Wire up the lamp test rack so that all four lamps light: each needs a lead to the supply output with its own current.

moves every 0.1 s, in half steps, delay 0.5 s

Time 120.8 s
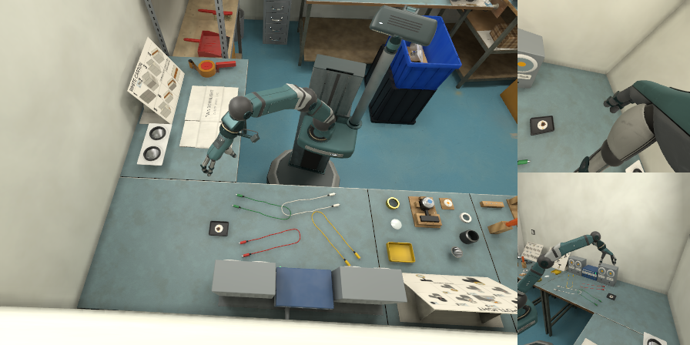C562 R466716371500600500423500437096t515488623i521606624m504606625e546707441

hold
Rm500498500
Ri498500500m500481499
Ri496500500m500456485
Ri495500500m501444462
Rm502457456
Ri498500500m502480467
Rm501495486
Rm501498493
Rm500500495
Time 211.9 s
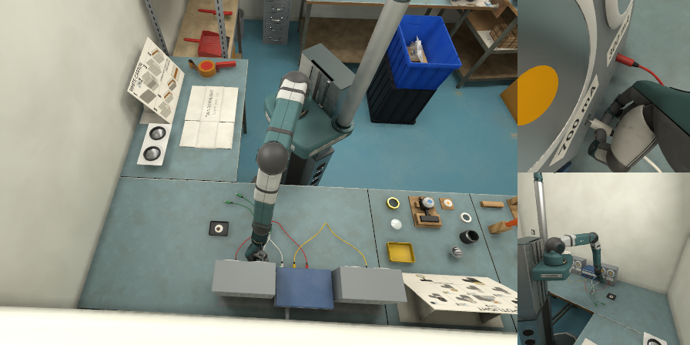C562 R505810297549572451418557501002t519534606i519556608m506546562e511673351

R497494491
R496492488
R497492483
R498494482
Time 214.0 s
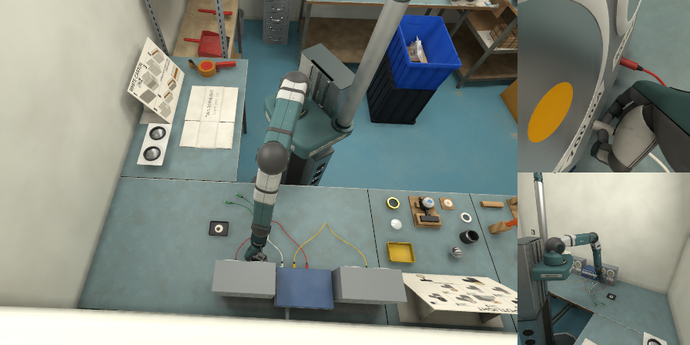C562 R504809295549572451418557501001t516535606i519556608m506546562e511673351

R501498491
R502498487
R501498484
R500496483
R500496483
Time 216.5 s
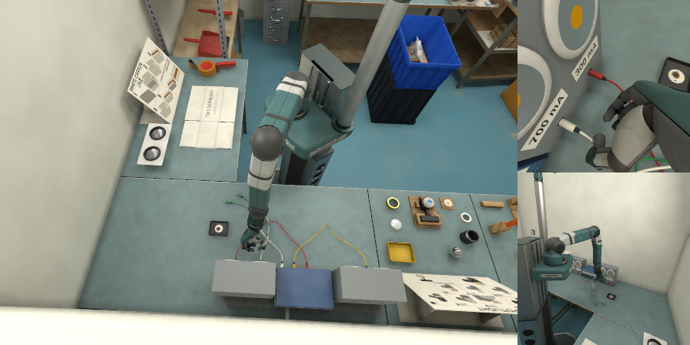C562 R499797313547575453415552497012t517528606i517566608m506543574e505658356

R468514604514452541500
R467512606517454543500
R467510606520456542500
R468508604522460542500
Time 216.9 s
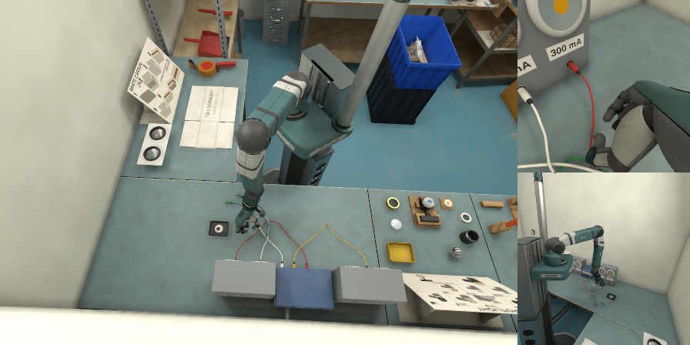C562 R491799335539587472411529466012t517528606i518566608m506544574e495658361

R471510596523464537500
R473512586522470535500
R479512566518478527500
R487510547514484519500
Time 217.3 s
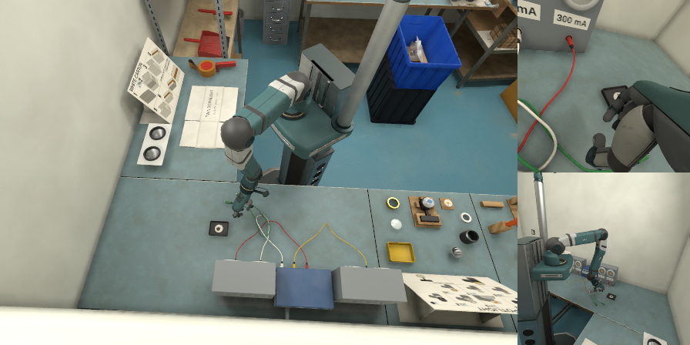C562 R484802358517598492422508438012t517528606i518566608m506544574e483663367

R494506527509492508500
hold
hold
R500500500500500500500
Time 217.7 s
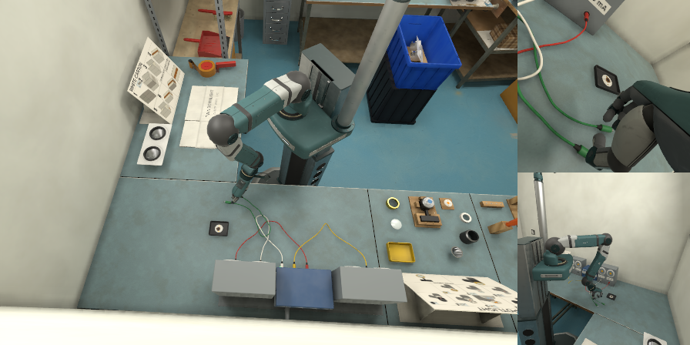C562 R477804378489599509440500420012t517528606i518566608m506544574e471670375

R500502500501496503500
R502514494505482513500
R503526488510466524500
R506534487512458532500
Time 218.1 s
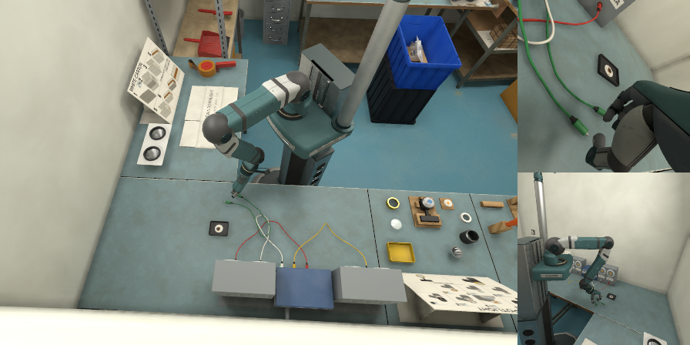C562 R475806385480597514446501416012t517528606i518566608m506544574e467674379

R508534488512458532500
R507530490509468526500
R503528492505480518500
R499526497
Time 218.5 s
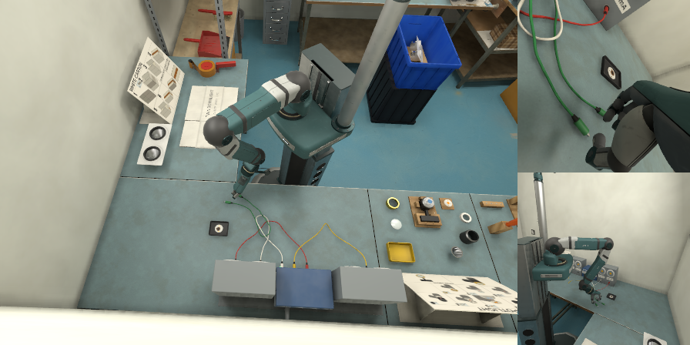C562 R475808384473595514454500411012t517528606i518566608m506544574e468676378

R498524499
R498514499500500500500
R500504500
hold
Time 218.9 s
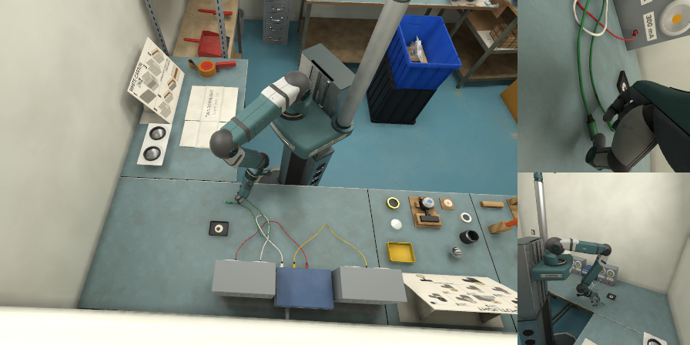C562 R475814382450586511479501402012t517528606i518566608m506544574e471689374

hold
hold
Rt501499500
Ri500500501
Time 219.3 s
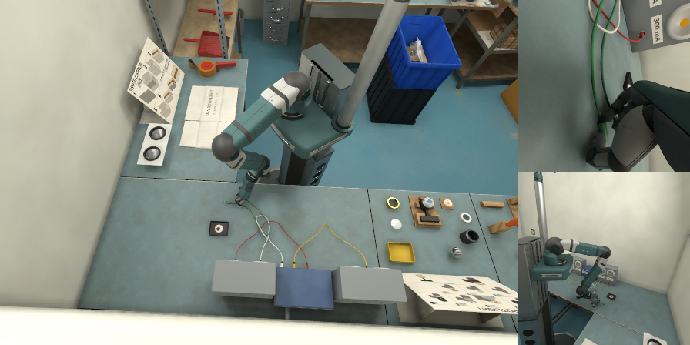C562 R474818381448585510481500402012t517528606i517566607m506544574e472694374

Rt501501500i500499501
Rt500504500i500496501
R499502502
Rt500504500i500495500
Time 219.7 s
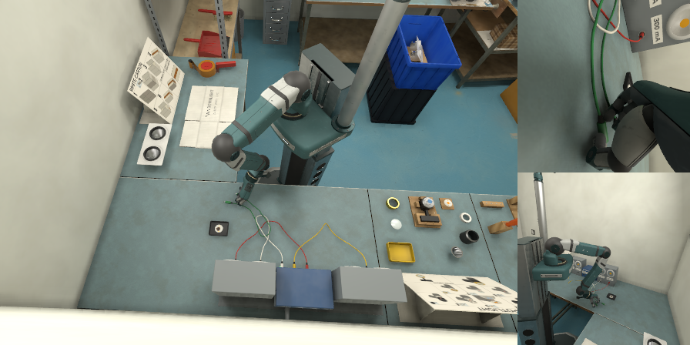C562 R475818381448585510481500402012t517528606i517566607m506544574e472694374

Ri500495500
Rt500502500
Rt500497500i500496501
Ri500498501
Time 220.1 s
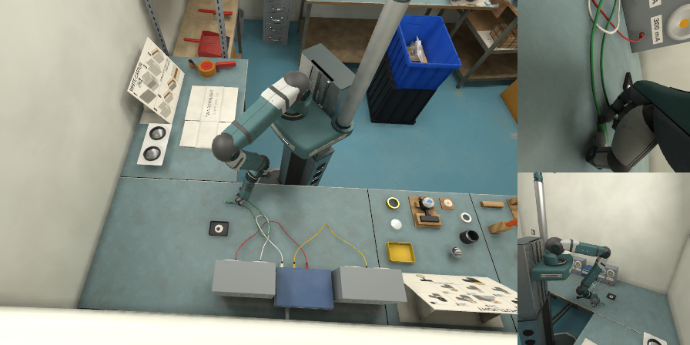C562 R475818381448585510481500402009t517530606i518564608m506544574e472694374

Rt501503499i501497499
Rt501511496i501492496m500500497
Rt502516492i503487492
R500488500t502514493m500500497
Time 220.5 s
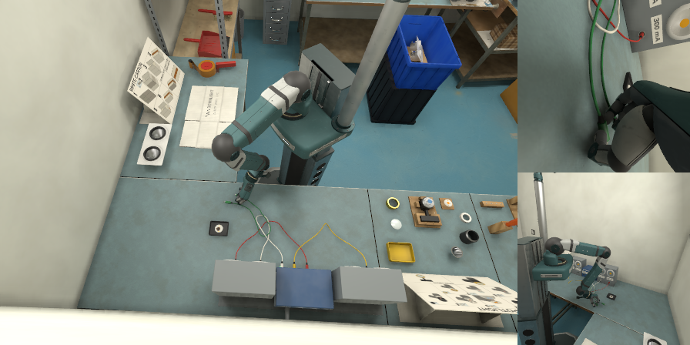C562 R474818381448585510481500402004t517533606i518560607m506544574e472694374

R501468498500498500500t502515493i503487493m500500497
R510460490503492499500t501512494i502489495m500500497
R522464479506484499500t500508496i501493497m500500497
R539466464509474501500t500506496i501495498m500500497
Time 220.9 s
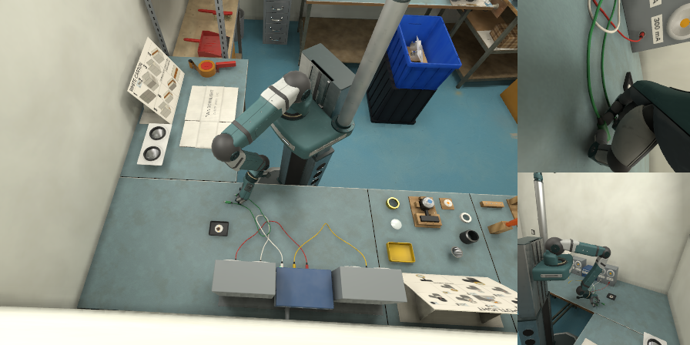C562 R475818381448585510481501402002t517533606i519558606m507544572e472694374

R555466448511462502500m500500497
R568468440515454503500m500500497
R575470435517450504500t501507496i501494497m500500497
R581470434517448504500t501509495i501492496
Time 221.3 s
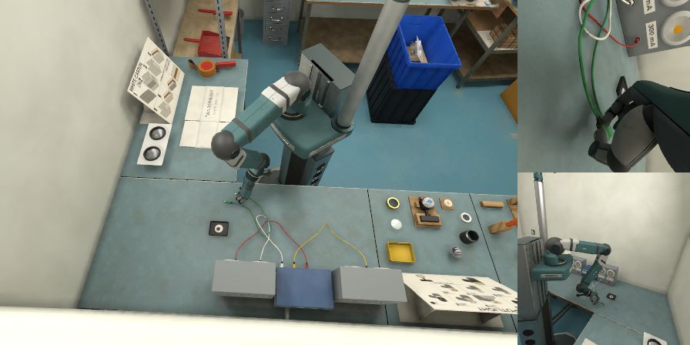C562 R476812380448585510485502401002t518534607i518557607m507544569e473689373

R585468432515448506500t501511494i502491495m500501498
R588470431515448506500t501512493i502489494
R589472430515450506500t502514492i503488493
R588476427513452506500t502515491i503487492
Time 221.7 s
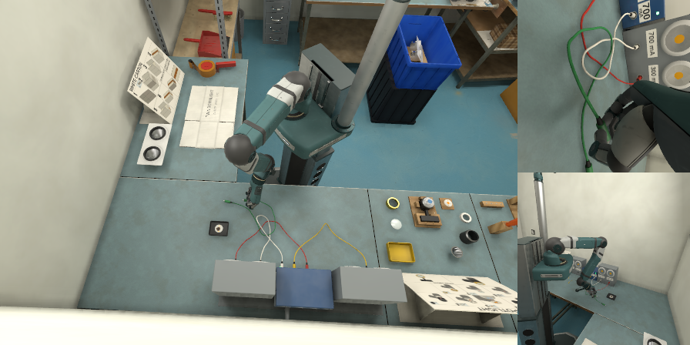C562 R488805369444583502514512402002t518534606i519557607m507544565e486678362

R589480423513452506500t502514492
R591488426513454509500t502516491i503486492
R592498429513456509500
R592512432513458509500
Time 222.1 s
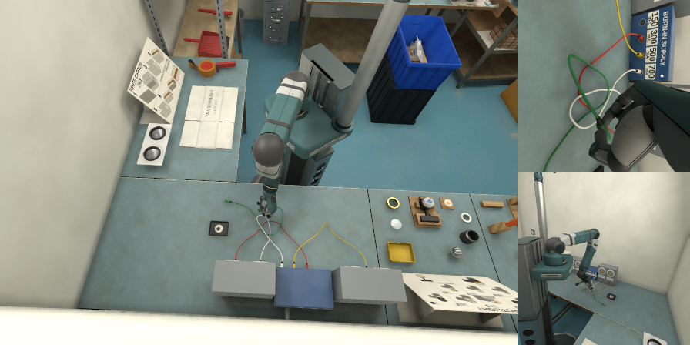C562 R505798354442581490549524416002t518534606i518557607m507545563e508665354

R594522436510458510500
R596528440510460510500
R597532443510462510500
R598530445509464508500
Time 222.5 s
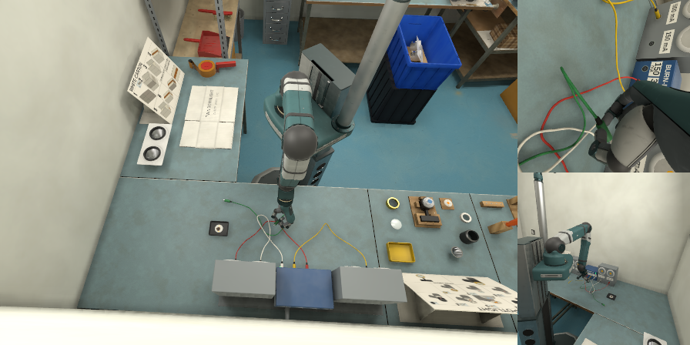C562 R523795338443579477572535440002t518534606i519557607m507545563e528654353

R594528450509466508500
R580524457507472507500
R564520463505478506500
R548514465505484503500
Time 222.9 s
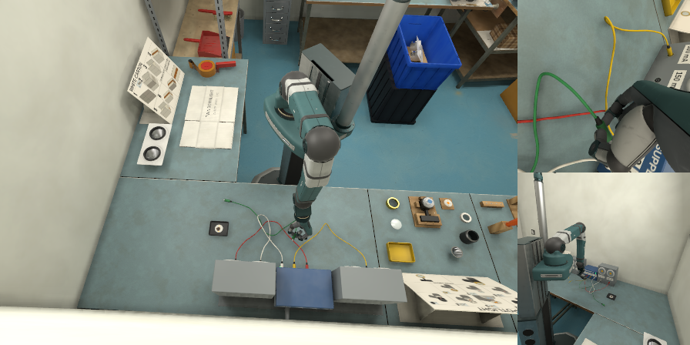C562 R542800323445577467583545468001t518534606i519557607m507545563e543655353

R536510464503490502500
R526506462502494501500
R514506461
R508504460500502500500
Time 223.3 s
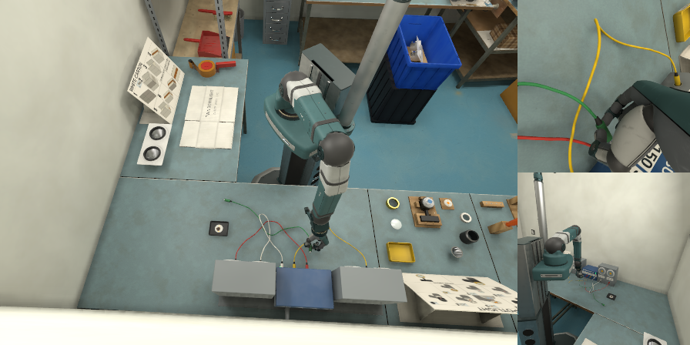C562 R559805313449576459585552491001t518534606i519557607m507545563e555662353

R504502462t501514493i503487493
R502500475t500512494i502489494
Rt500508496i501493496
Rt500507496
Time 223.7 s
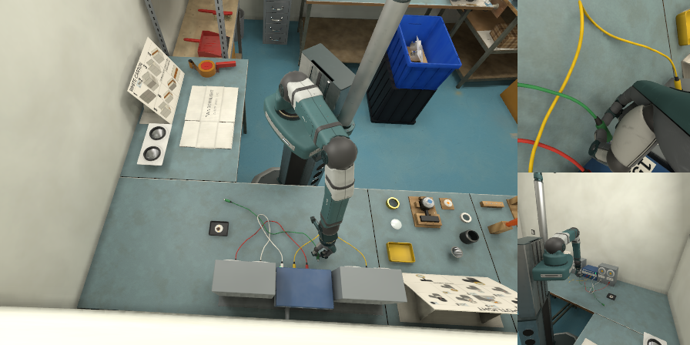C562 R566808305450576458584554498001t518534606i519557607m507545563e559667353

hold
R500500500
R498502496508500503500
R497504493518500505500
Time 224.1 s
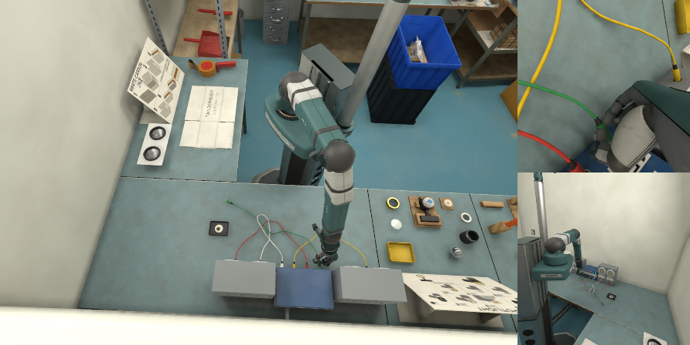C562 R566808298450576459584554497001t517534606i518557608m507545563e558671352

R497504491517500504500
R500502490508500503500
R500500490
R498500489t501507497
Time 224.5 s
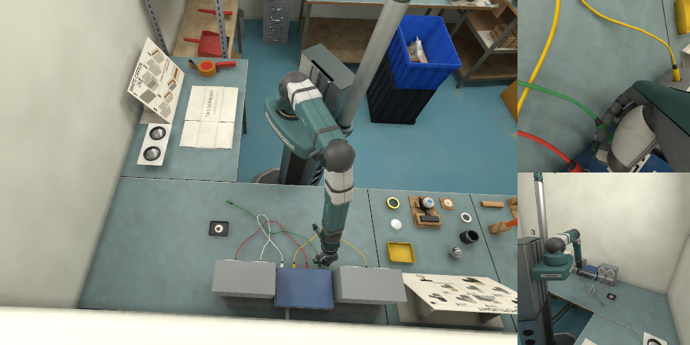C562 R566808298450576459584554497002t517534606i518557608m507545563e558671352

R498498489
R500496490
R501496491
Rt501509495i502491495
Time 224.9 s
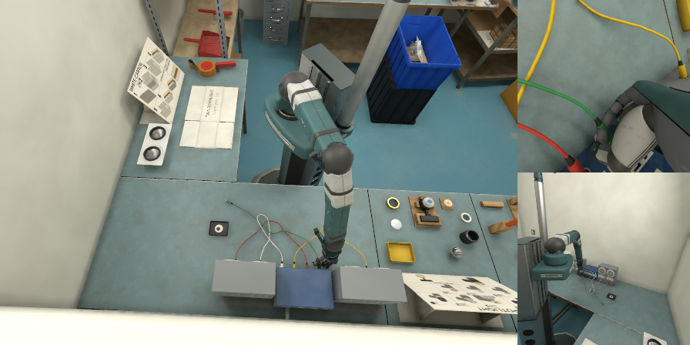C562 R566809296447578466582557502002t517534606i518557608m507545563e558674352

Rt501511494i502490494
Rt501512494i502489493
Rt501514493i503487492
Rt501516492i503486491
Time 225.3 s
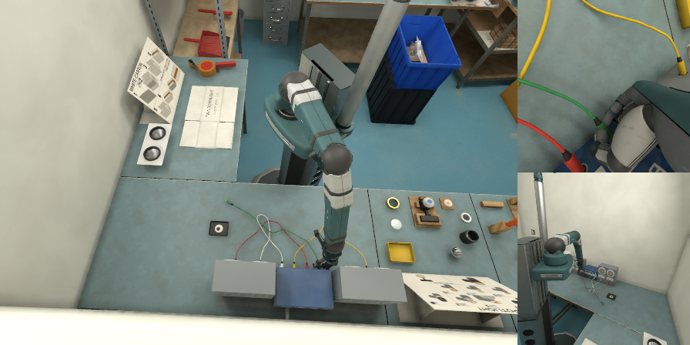C562 R566809294447578466582557502002t518534606i518557608m507545563e557675352

hold
R501498496
R501496491
R503494488
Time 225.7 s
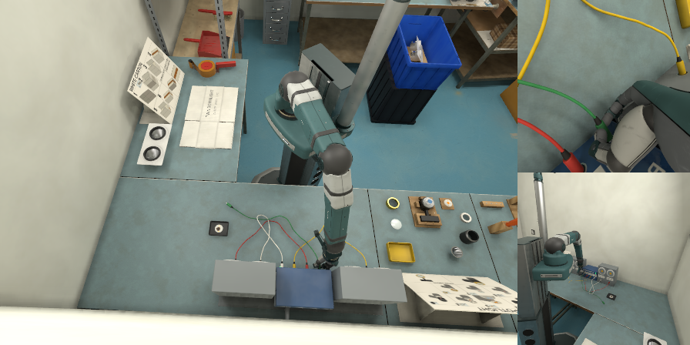C562 R566809294447578466582557503001t518534606i518557608m507545563e557675352

R503494485
R502494482
R501496481
R501496481
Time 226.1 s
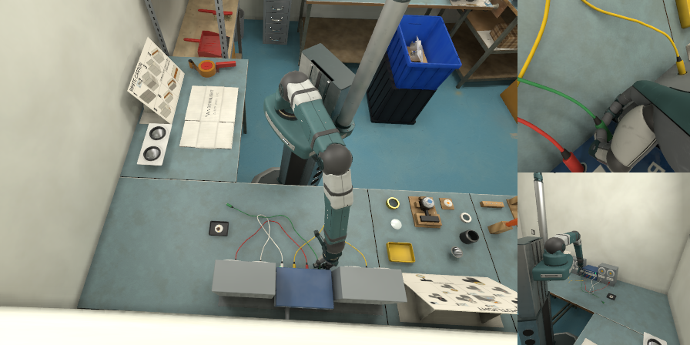C562 R566809294447578466582557502001t518535606i519557608m507545563e557675352

R500496486
R501496488
hold
hold
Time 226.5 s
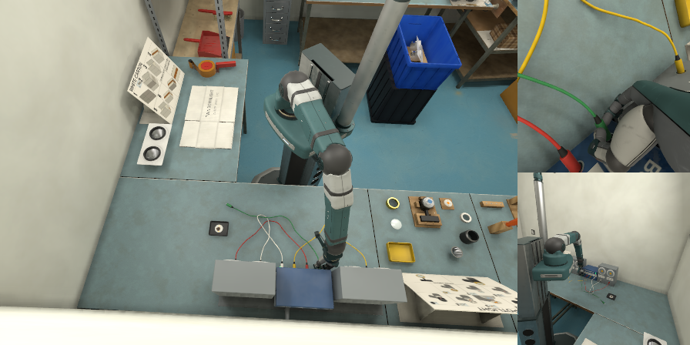C562 R566808293447578466582557503001t520535606i519557608m507545563e557675352

R500496493t500510495i502490495
R501496498t500502499i500497499
R501496498500500500500t500498500i499501500
Rt500496500i499504500
Rt500494500i499508499m500500501
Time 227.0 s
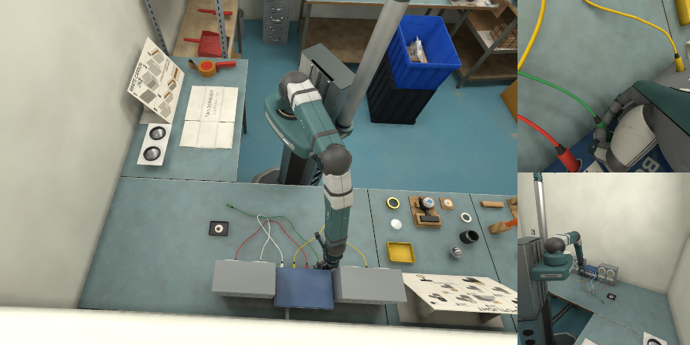C562 R566808292447578466582557503001t520535606i519557608m507545563e557676352

R501498503t499492501i499509499m500499505
R508488517500498500500t498496500i498506500m500498507
R516474530500496500500t498499500i499502500m500498508
R516464540500494500500m500500506
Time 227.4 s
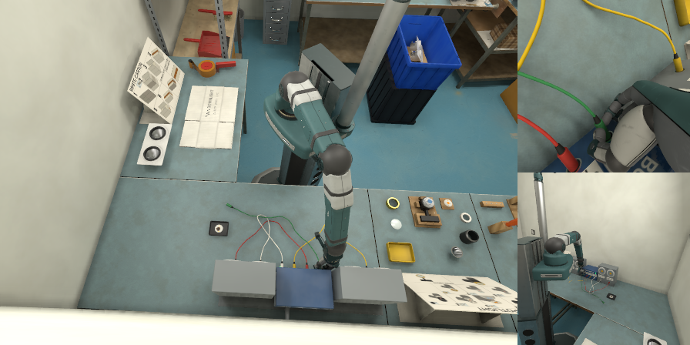C562 R566808292447578466582557503003t520534606i519558608m507545563e557675352

R510458546m500501504
R485458558499506497500
R459464567496518495500m500500502
R433480566494530491500
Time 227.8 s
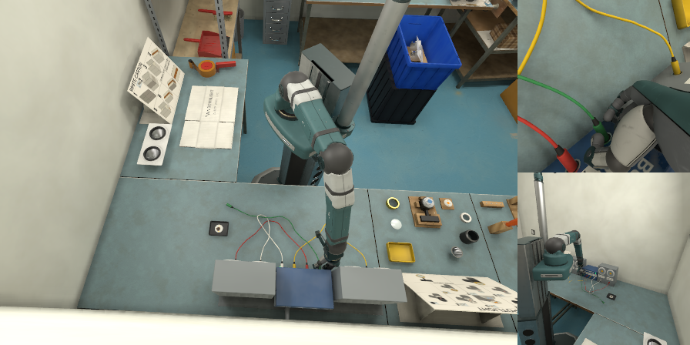C562 R567806294448578465582557503013t519527607i518567607m507543568e557674352

R415496558494540491500
R408508554493544488500
R408512554492546490500
R407512555491546489500
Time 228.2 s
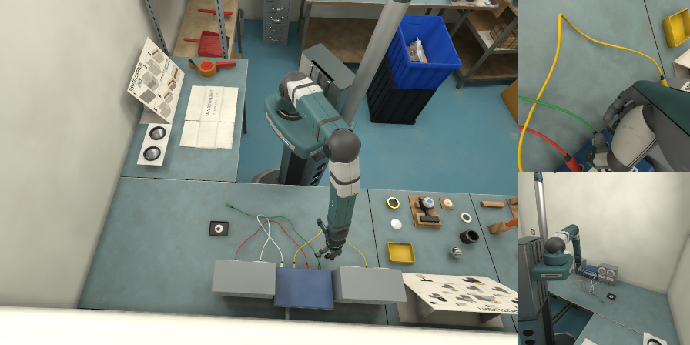C562 R567797305448578465583556502012t518528607i517566607m507544573e559661355

R404510556491548489500
R399508557491550489500
R397508558491552489500
R397508556490552490500
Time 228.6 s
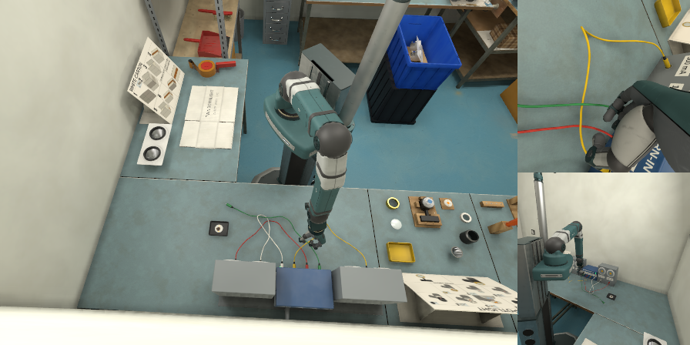C562 R550797318446581476583549474012t518528606i517566607m507543574e551653355

R397508551490554490500
R397508551488556489500
R399508557487556491500
R399506557487556491500
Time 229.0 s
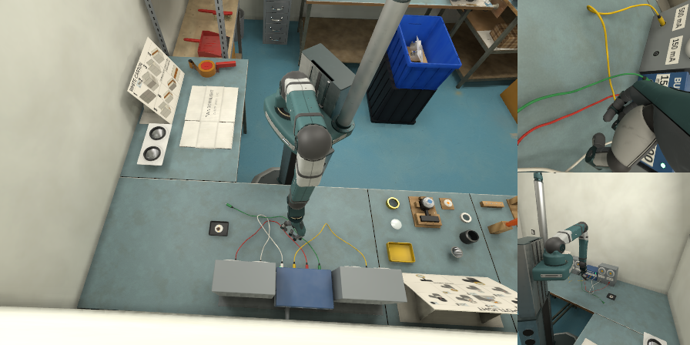C562 R530799331447584491572539442012t518528606i517566607m507543574e537654353

R397506556486558493500
R399508557486558493500
R399510560484560492500
R401510561483560493500
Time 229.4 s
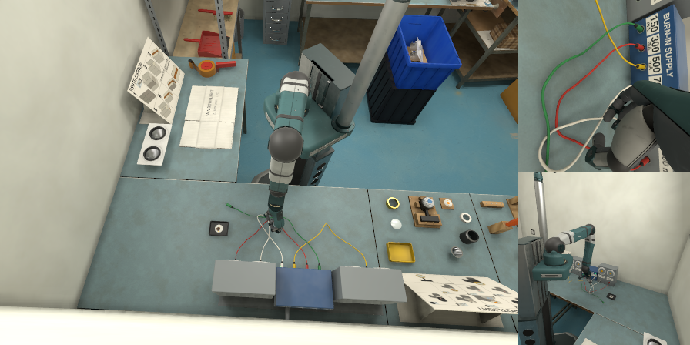C562 R510801343453588504545528415012t518528606i517566607m507543574e519657353

R400510558483558496500
R408508554485552497500
R418504546485544497500
R436504537488534499500
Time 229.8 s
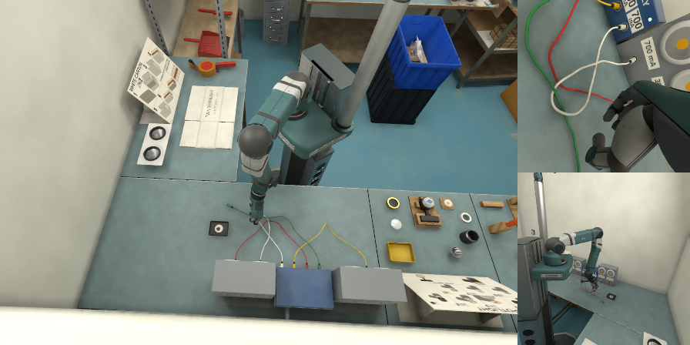C562 R490803354463592513506516401012t518528606i517566607m507543574e497661358

R455504527493524500500
R473502515496514499500
R488500507
hold
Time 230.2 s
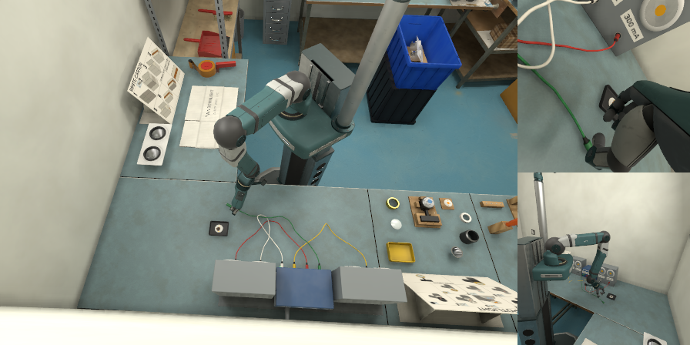C562 R471805366473595514467504406012t518528606i517566607m507543574e478666370

hold
R501518496502498501500
R502534489502496501500
R505540489500496500500
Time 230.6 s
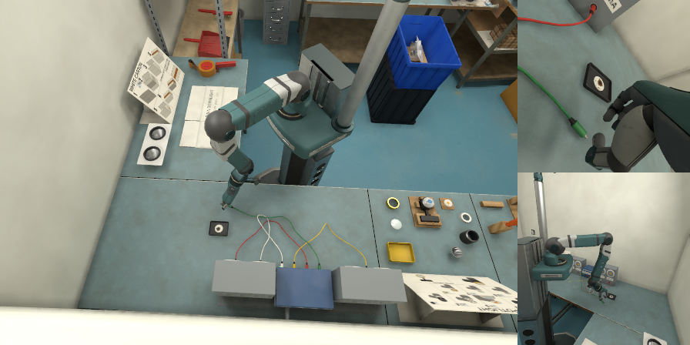C562 R463805370476596513452500412012t518528606i517566607m507543574e471668377

R505536489500496500500
R503530492
R501524496
R498520499
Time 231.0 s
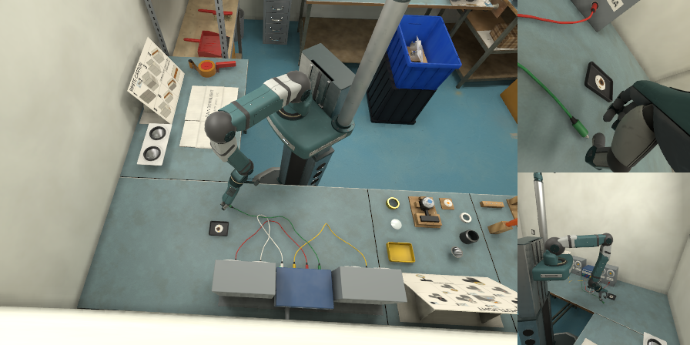C562 R463808370476596513453500412012t518528606i517566607m507543574e470669377

R499518502
R499510502
hold
R500500500
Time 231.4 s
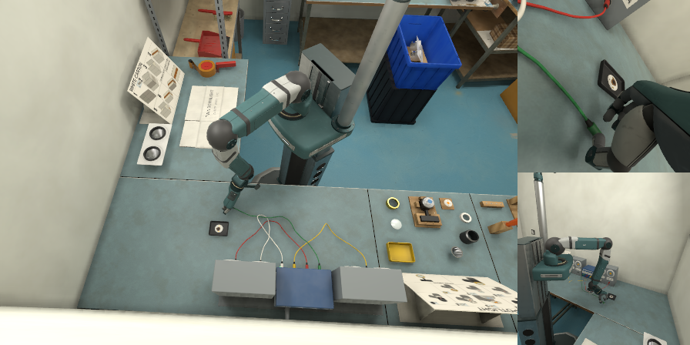C562 R464815368476596513455500411012t518528606i518566607m507543574e471677375

hold
hold
hold
hold
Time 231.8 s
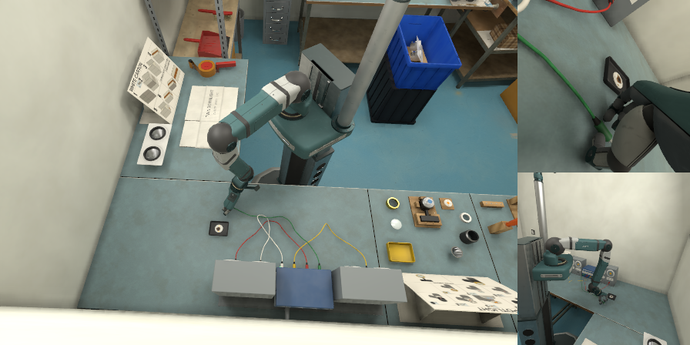C562 R463818368475596513455500411012t518528606i518566607m507543574e471680375

hold
hold
R501502498
R499504497
R498506499
R500500500i500500501
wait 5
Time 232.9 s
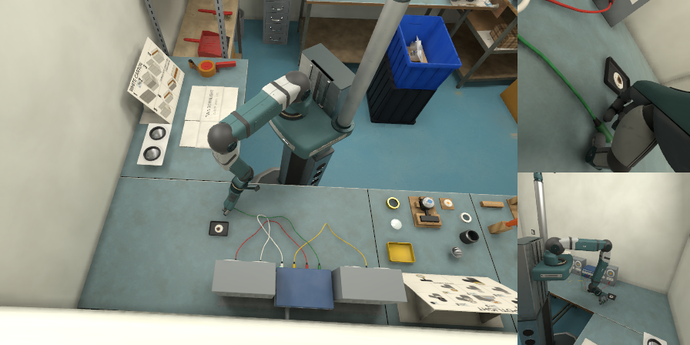C562 R463818368476596512455500411011t518528606i518566607m507543574e471681374

Rt500505500i500496501
hold
Ri500495500
Ri500496500
Rt500501500
Rt500501500
Rt500499499i500498499m500500499
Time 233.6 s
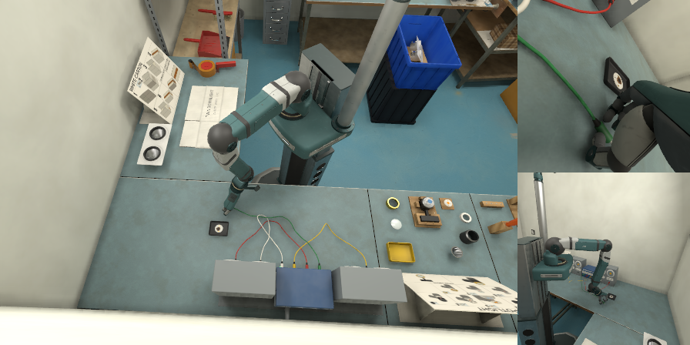C562 R463818368476596512455500411009t518530607i518564608m507543574e471680374

Rt501502498i501496498m500500497
hold
Rt500503499i500496499m500500497
Rt500502500i500498500m500500497
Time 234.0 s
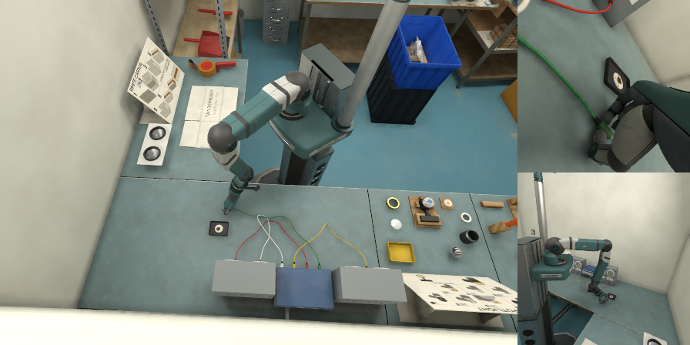C562 R463818368476596512455500411003t518533607i518560608m507543574e471680374

Rt499501500i500499500m500500497
R500500500501498503500m500500497
R502502501506480516500m500501498
R503502499511464530500
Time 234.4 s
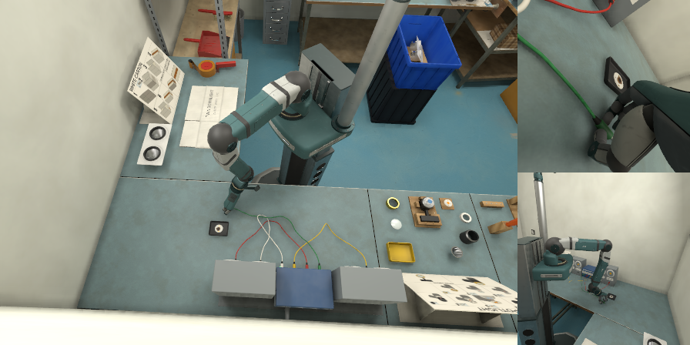C562 R464818368476596513455500411002t518533605i519558607m507543572e471681374

R503502499513460538500t500499500i500499500m500500501
R502504501511460541500
R502506501508464542500m500500502
R503508499505472539500t500501500
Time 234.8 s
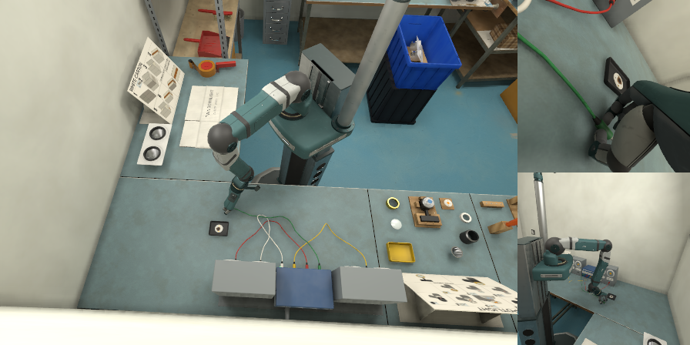C562 R463818368473596512457500410002t518534606i518558607m507543568e471681374

R502508501502484526500t500502500i500498500
R500508500i500497500m500500498
R500508500502498501500m500500497
hold
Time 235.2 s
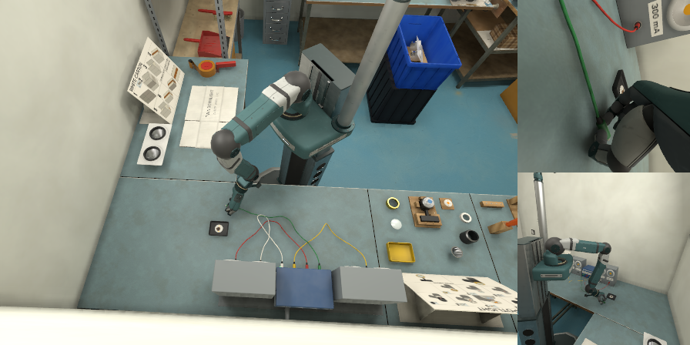C562 R463818367445583508485500401003t518533606i518558607m507544569e473686373

Rt501503499i501496499
Rt501508496i501492496
Rt502513493i502488493m500500499
Rt502514492i503486492m500501498
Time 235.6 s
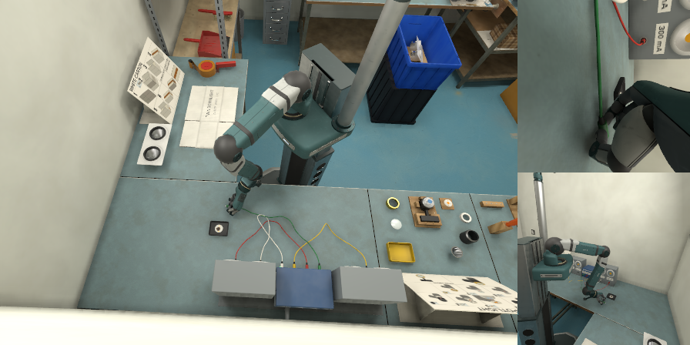C562 R462817367433574502495499400002t517534606i518558607m507544568e474693372

Rt502515492
Rm500501498
R499504502m500500498
R497490501
R499474497
R513466492502494501500t502513493i503487493
R532470485504486501500t502509495i502491495m500501499
R555474472507478500500t501506497i501493497
R575476464511470498500
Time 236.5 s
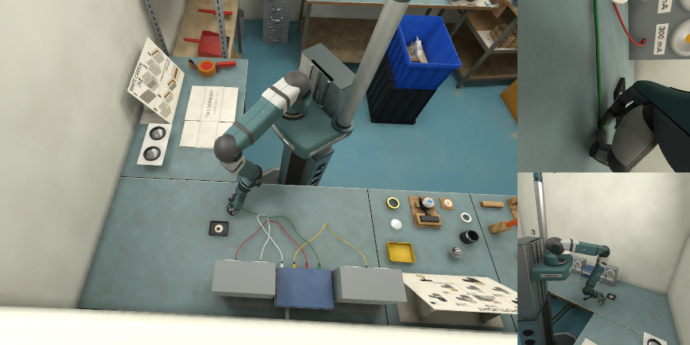C562 R463817367433574503496500400002t517534606i518558607m507545564e474693372

R589476461511466498500
R599480461511462498500t501508496i502492496
R599486461512460501500t501510495i502491494
R599492458512460501500t501511494i502489493
